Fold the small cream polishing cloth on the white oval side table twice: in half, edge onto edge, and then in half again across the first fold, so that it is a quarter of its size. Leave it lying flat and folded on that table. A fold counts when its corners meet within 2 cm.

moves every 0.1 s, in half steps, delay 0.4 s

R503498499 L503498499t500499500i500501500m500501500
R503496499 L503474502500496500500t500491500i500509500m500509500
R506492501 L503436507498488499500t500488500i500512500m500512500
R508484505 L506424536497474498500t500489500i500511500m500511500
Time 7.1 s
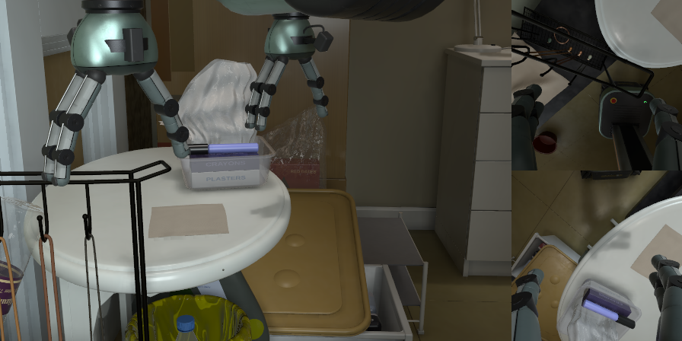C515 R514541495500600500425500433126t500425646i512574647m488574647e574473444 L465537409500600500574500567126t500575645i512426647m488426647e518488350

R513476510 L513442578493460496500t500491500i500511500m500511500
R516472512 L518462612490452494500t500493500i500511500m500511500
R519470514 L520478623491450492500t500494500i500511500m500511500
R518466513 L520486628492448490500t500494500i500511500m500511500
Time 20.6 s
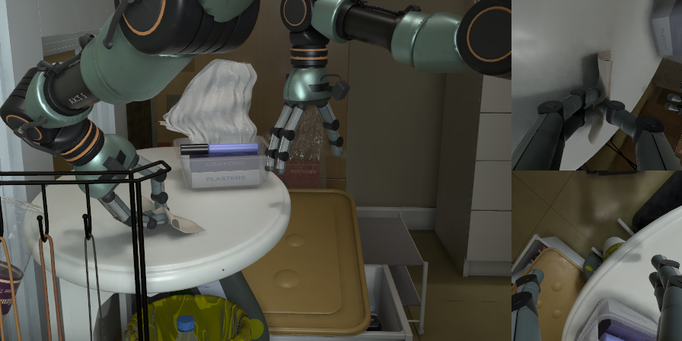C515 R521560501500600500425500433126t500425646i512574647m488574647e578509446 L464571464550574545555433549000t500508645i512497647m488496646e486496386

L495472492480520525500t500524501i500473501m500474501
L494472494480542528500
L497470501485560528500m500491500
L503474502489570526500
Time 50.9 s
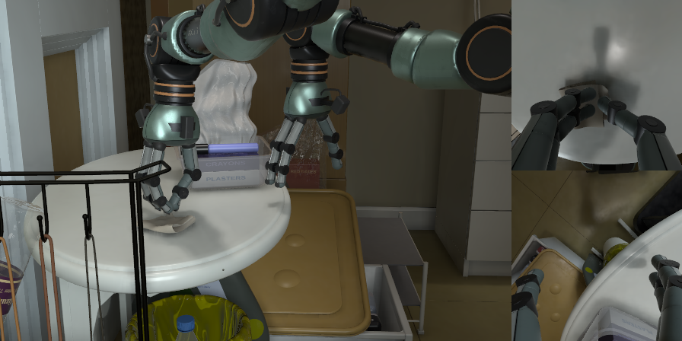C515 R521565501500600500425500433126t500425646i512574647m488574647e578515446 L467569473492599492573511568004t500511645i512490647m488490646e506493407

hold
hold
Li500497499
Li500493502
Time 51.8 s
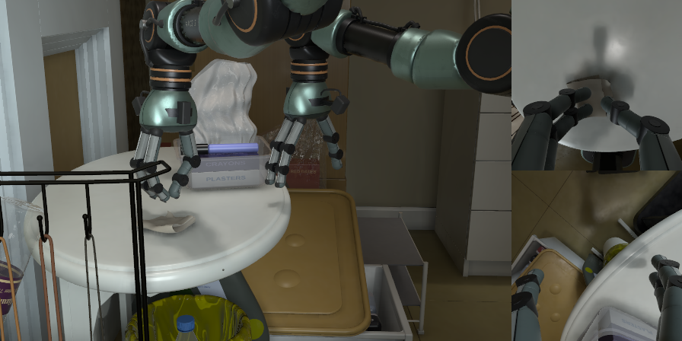C515 R521565501500600500425500433126t500425646i512574647m488574647e578515446 L467565472494599491573510568011t500514646i512484647m488488647e507494406

Li500493501
Li500493501
Li500493501
Li500493501
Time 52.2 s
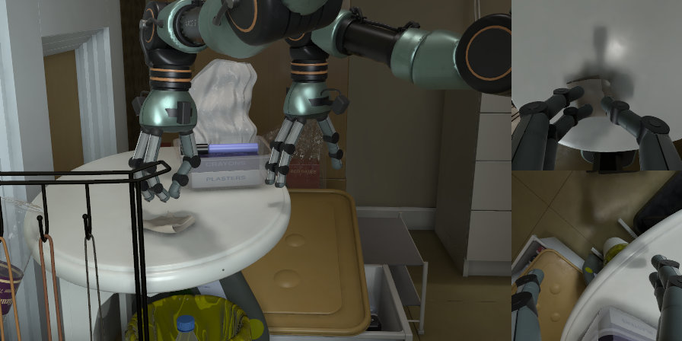C515 R521565501500600500425500433126t500425646i512574647m488574647e578515446 L467565472494599491573510568014t500514646i512476650m488488647e507494406

Li500493501
L501498498500498500500i500493500
L503504499501486503500i500493500
L504512500501474506500i500494500
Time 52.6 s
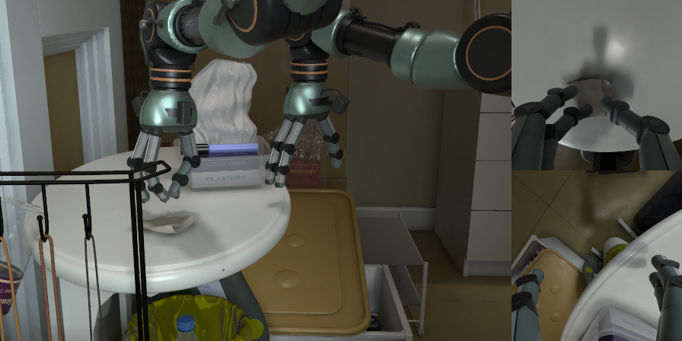C515 R521565501500600500425500433126t500425646i512574647m488574647e578515446 L467565472494599491573510568018t500514646i512468651m488488647e507494406

L506516501503474507500i500493500
L506516501502478504500i500494500
L504518500502488504500i500495499
L501516498502496504500i500496499
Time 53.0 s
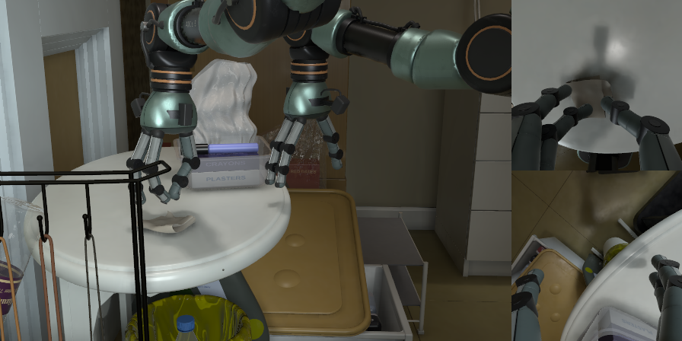C515 R521565501500600500425500433126t500425646i512574647m488574647e578515446 L467566472493599491568511573022t500514646i512460651m488488647e506494407

L502516497i500496499
L500514496502500501500i500495499
L500510496i500495499
L502508497i500495499
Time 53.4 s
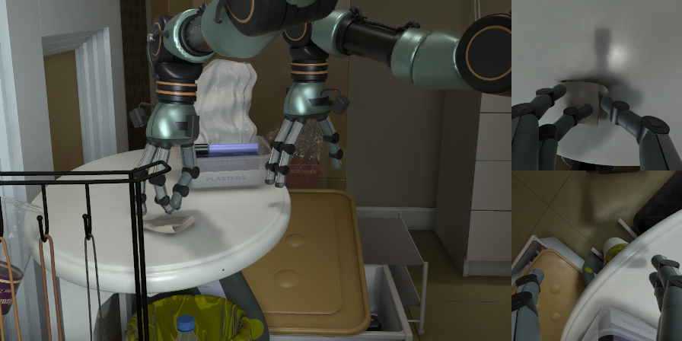C515 R521565501500600500425500433126t500425646i512574647m488574647e578515446 L467570473491599492557512581026t500514646i512454651m488488647e506492408

L502506497i500495499
Li500495499
L500504493i500495499
Li500495499
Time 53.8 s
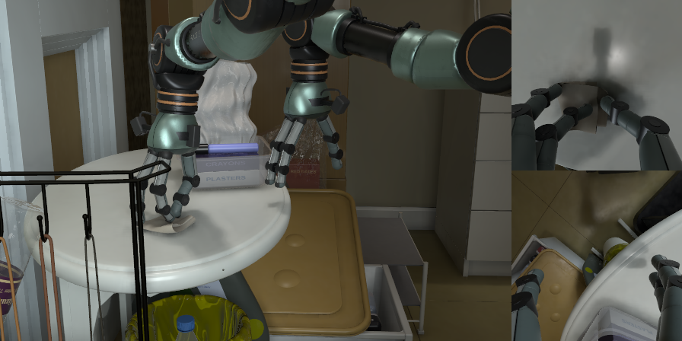C515 R521565501500600500425500433126t500425646i512574647m488574647e578515446 L467573473490599492557512581027t500513645i512449650m488488647e505491408

Li500496499
Li500496499
Lt500499501i500496498m500507497
Lt500494499
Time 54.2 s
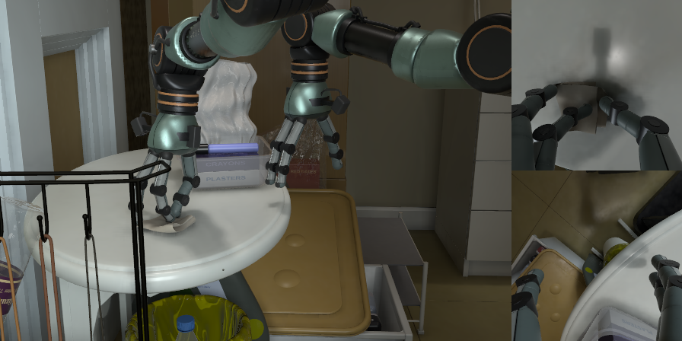C515 R521565501500600500425500433126t500425646i512574647m488574647e578514446 L467573473490599493557512581029t500512645i512443649m488488647e505490409

hold
Lm500505498
Lm500504499
hold
hold
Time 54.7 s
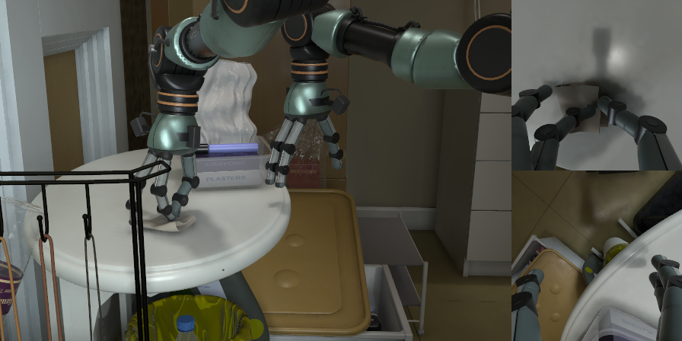C515 R521565501500600500425500433126t500425646i512574647m488574647e578514446 L467574473490599493557512581026t500508644i512438647m488493644e505490409

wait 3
L503494495t500524502i500534500m500474502
L503488495t500530501m500470502
L503482495t500532500m500474502
L503480495t500522498i500512499m500491500
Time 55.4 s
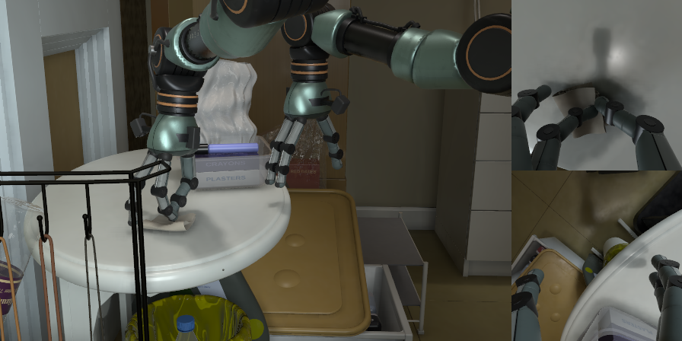C515 R521565501500600500425500433126t500425646i512574647m488574647e578514446 L467574473490599493557512581023t500506643i512438646m488495644e505490408

L502478497503500499500t500501500m500501500
L499476497504502498500t500492501
L497470498505512496500t500489501m500503500
L492464502507524493500
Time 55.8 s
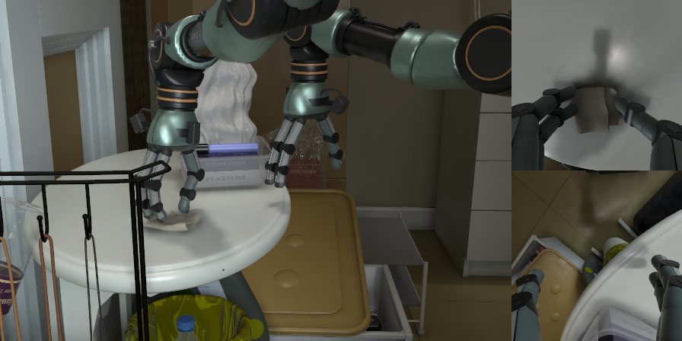C515 R521565501500600500425500433126t500425646i512574647m488574647e578515446 L467571473490599492557512581049t500536645i512469647m488469646e506493407

L491466504507530488500
L490472501507528488500
L493482500506518494500
L498492499
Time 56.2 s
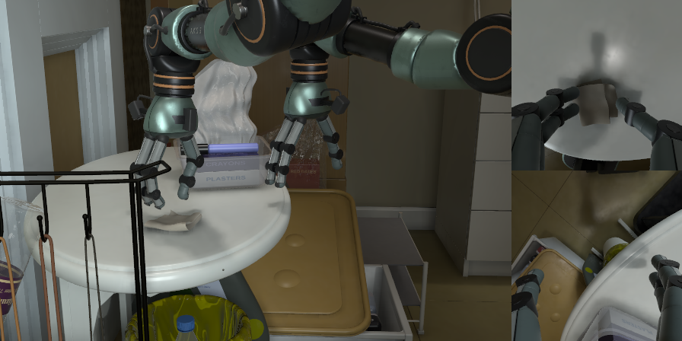C515 R521565501500600500425500433126t500425646i512574647m488574647e578515446 L467566473492600496562508578043t500531645i512472647m488471646e508497405

hold
hold
L499502494499490502500t500497500i500504500m500504500
L496508495500482504500t500493500i500507500m500506500
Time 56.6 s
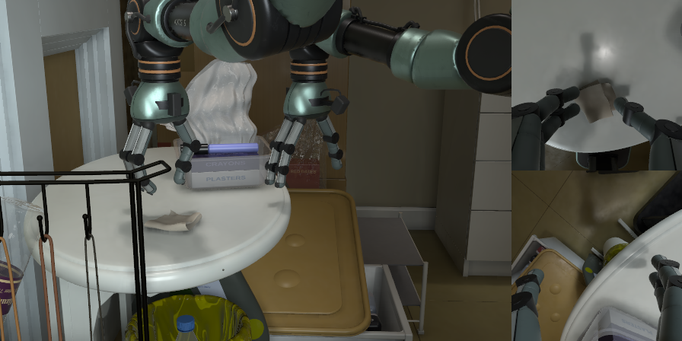C515 R521565501500600500425500433126t500425646i512574647m488574647e578515446 L465561474498600501575500567041t500530645i512472647m488472646e506497404

L494516494499476509500t500497500i500503500m500502500
L493520493499472513500t500498500i500502500m500502500
L493522493496470514500t500496500i500505500m500504500
L493524493493472515500i500505500
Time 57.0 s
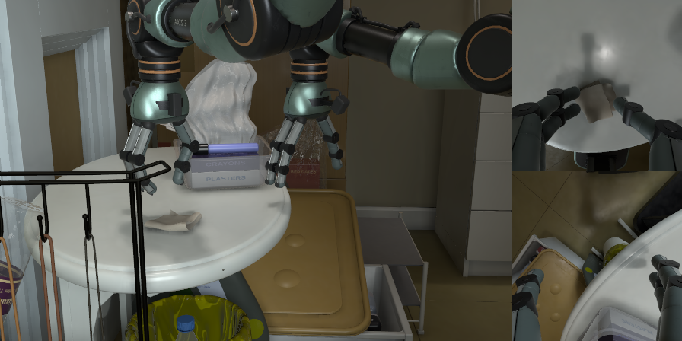C515 R521565501500600500425500433126t500425646i512574647m488574647e578515446 L465562473497600501571501570038t500528645i512473647m488473646e506497404

L493520496494476513500m500504500
L496516495496482510500t500499500i500501500m500501500
L498510496496490507500t500496499i500503499m500503499
L500506496498494503500t500499500i500501500m500501500
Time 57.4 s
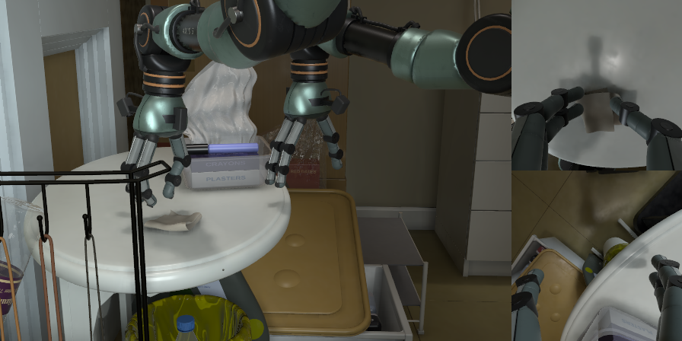C515 R521565501500600500425500433126t500425646i512574647m488574647e578515446 L463567472488599497555509583029t500524645i512478647m488477646e507498404

L500500496499498502500t500497499i500503499m500503499
Lt500500501i500500501m500501501
Lt500498500i500501500m500501500
Lt500495499i500504499m500503499
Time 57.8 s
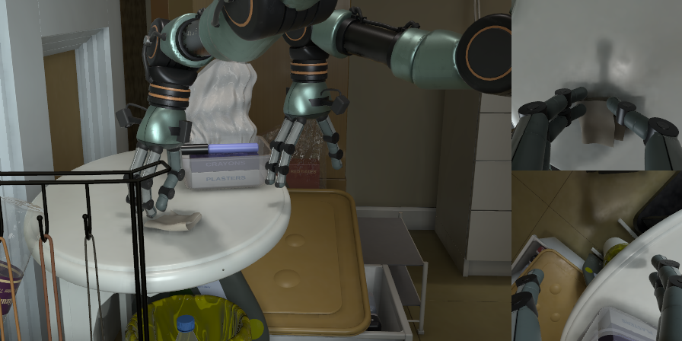C515 R521565501500600500425500433126t500425646i512574647m488574647e578515446 L461571472482598492544515588022t500520645i512481646m488480646e506493407

Lt500501500i500499500m500500501
Lt500502501m500499501
hold
hold
hold
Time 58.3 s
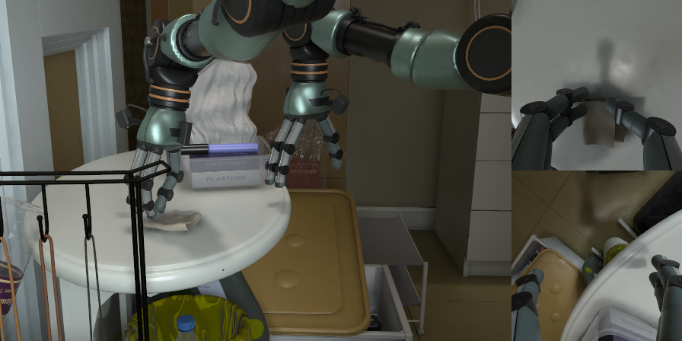C515 R521565501500600500425500433126t500425646i512574647m488574647e578515446 L461571472482598491544516589016t500517644i512484646m488483646e505492407

L500504500501500503500
L497510501499500506500
L501508498
L503506495
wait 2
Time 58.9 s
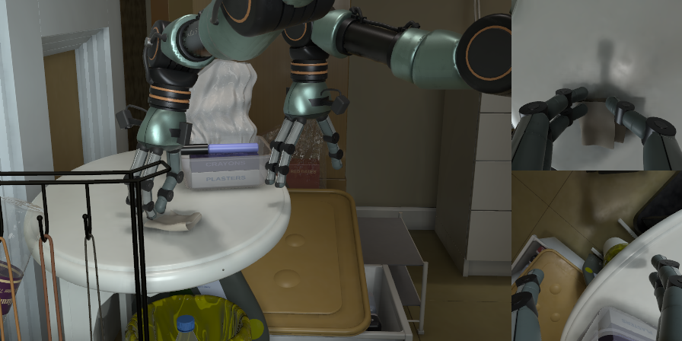C515 R521565501500600500425500433126t500425646i512574647m488574647e578515446 L461572472482598491544516589021t500520646i512482646m488482647e505492408

L503504492
Lt500502501
L503504492t500503501
hold
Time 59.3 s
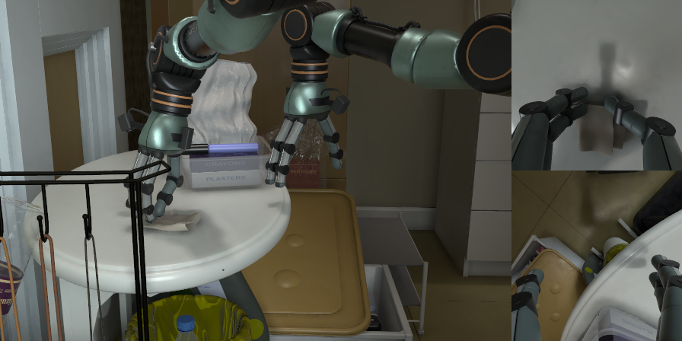C515 R521565501500600500425500433126t500425646i512574647m488574647e578514446 L461573473479597491543517588019t500518645i512482646m488482647e504488409

Lt500504501
L503504492501500498500
L501506491507500493500t500505502
L502506489512500489500
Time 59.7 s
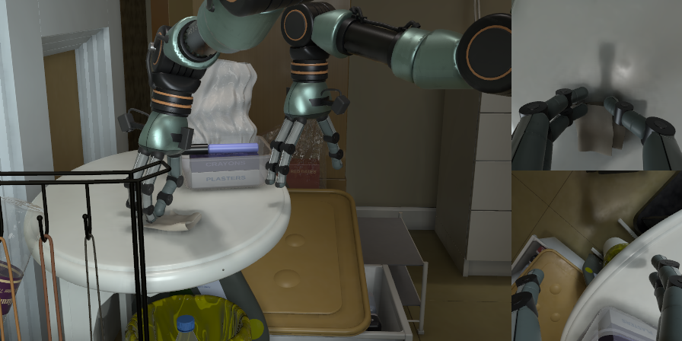C515 R521565501500600500425500433126t500425646i512574647m488574647e578514446 L461573473480597491543517589019t500518645i512482646m488482647e503487410

L502504489510500492500t500506502
hold
hold
Lt500505502
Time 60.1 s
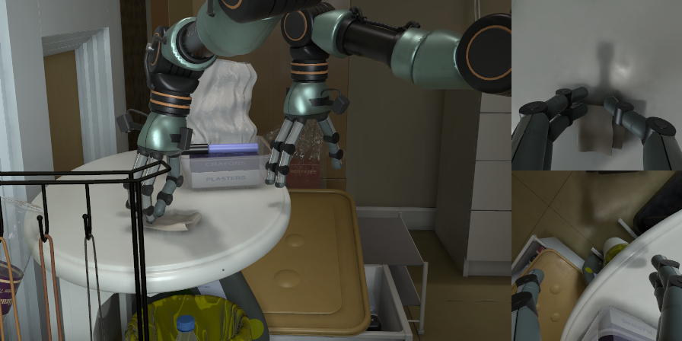C515 R521565501500600500425500433126t500425646i512574647m488574647e578514446 L461573473482598494544514589019t500517644i512482646m488482647e504491408

Lt500504501m500497499
Lm500496500
Lm500496500
Lt500504502m500495501
